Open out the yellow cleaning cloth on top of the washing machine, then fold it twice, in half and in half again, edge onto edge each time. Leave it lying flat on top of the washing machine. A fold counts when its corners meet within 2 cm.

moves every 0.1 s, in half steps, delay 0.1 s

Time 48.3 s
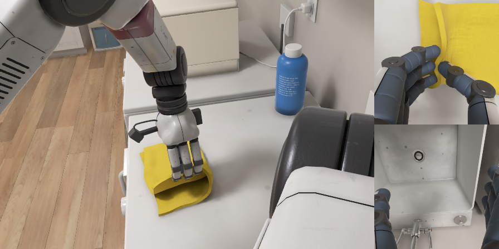C535 R519591275500600500488500599126t500425645i523574647m500574647r477574647e483514207 L488636393506599484468517593003t500512644i523495646m500491646r477494646e468521350

hold
hold
L505512484512500505500t500501500
L512526469523500508500
L513534467527500510500
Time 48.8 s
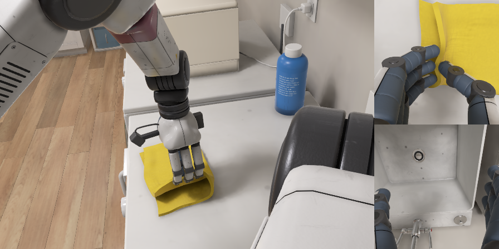C535 R519591275500600500488500599126t500425645i523574647m500574647r477574647e483514207 L490640389502600495468506595004t500512645i523495647m500491646r477494646e472522343

L508534475527500510500
L503532486523500508500
L502528494520500506500
L500516498
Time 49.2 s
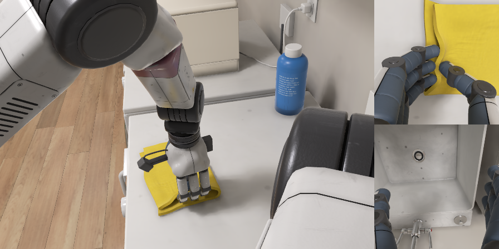C535 R519591275500600500488500599126t500425645i523574647m500574647r477574647e483514207 L490646387496599511468489594004t500513645i523495647m500491646r477494646e479527331

hold
L500500500500500500500
hold
Li500499500
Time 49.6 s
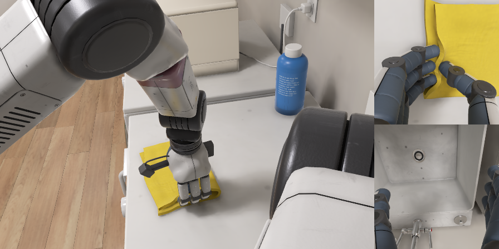C535 R519591275500600500488500599126t500425645i523574647m500574647r477574647e483514207 L490646386496599511468488594004t500513645i523495647m500491646r477494646e480528331

Lt500505501i500493501m500494501r500493501
Lt500514501i500484501m500484501r500482501
Lt500520500i500478500m500479500r500481500
Lt500517500i500484500m500482500r500480500
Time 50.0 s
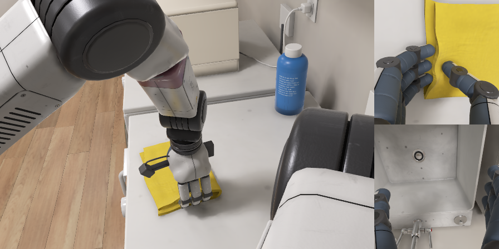C535 R519591275500600500488500599126t500425645i523574647m500574647r477574647e483514207 L490646387496599511468488594027t500523645i523482647m500479647r477481647e480528331

Li500486500
Li500492500
hold
hold
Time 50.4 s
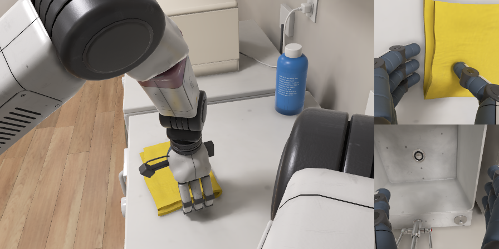C535 R519591275500600500488500599126t500425645i523574647m500574647r477574647e483514207 L490646387496599511468488594048t500533645i523468647m500468647r477468647e480528331

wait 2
L500500498498500500500
L502500496496500500500
L502500496496500498500
L502500494496500498500
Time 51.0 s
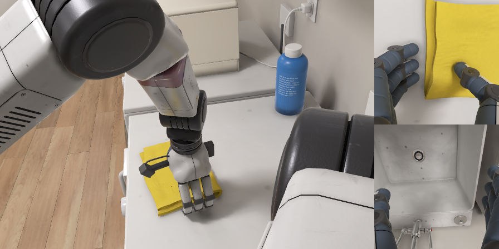C535 R519591275500600500488500599126t500425645i523574647m500574647r477574647e483514207 L491646386496600509468490594048t500533645i523468647m500468647r477468647e479528332

L500500494496500498500
L502498494496500500500
L502486496
L500472500e489480491
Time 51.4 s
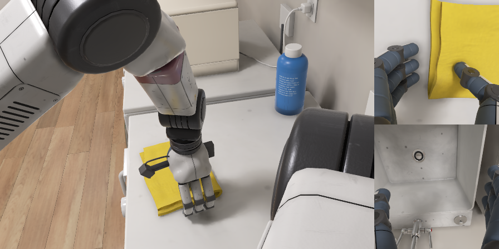C535 R519591275500600500488500599126t500425645i523574647m500574647r477574647e483514207 L491646385497600507468493594048t500533645i523468647m500468647r477468647e479527332

L498464504506500500500
L497466508512500503500
L500478506
L500492502504500502500
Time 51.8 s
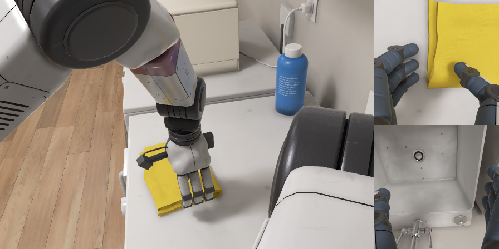C535 R519591275500600500488500599126t500425645i523574647m500574647r477574647e483514207 L491639386496599512468488594048t500533645i523468647m500468647r477468647e477524327

hold
L498502500
L500504500
L498516502498498500500
